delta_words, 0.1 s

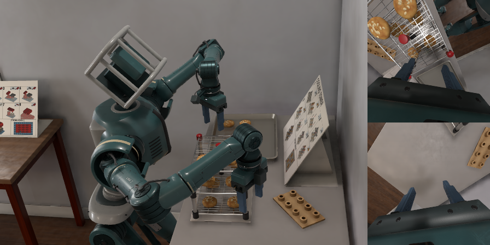R 93 865 1066, 0 100 1, 65 0 76, 70. L 13 848 1494, 0 100 -1, -58 1 81, 68. Base. Camera 1127, -5 49 87, 99 11 0

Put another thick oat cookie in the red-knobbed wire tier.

R right 0 L right 16 down 1 away 45 tipaway 0 B500500500
